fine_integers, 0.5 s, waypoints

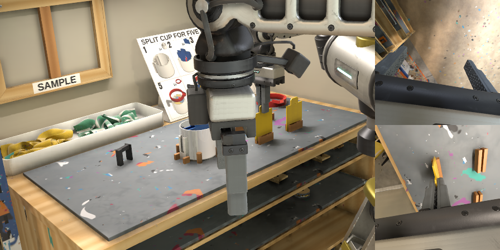R 189 -410 968, 0 0 -100, 63 -78 0, 2. L 359 317 1119, 0 0 -100, 0 100 0, 110. Base. Camera 410 838 1377, -1 -94 -33, -100 3 -7
18858,-40950,96776,-29608,-10454,-63,236,35851,31683,111933,-24,31408,-6,11000,0,0,0

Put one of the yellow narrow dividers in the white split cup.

27158,-39503,105579,-29720,-10192,23,0,35842,31710,111934,-23,31406,-9,11000,-22,6,-1
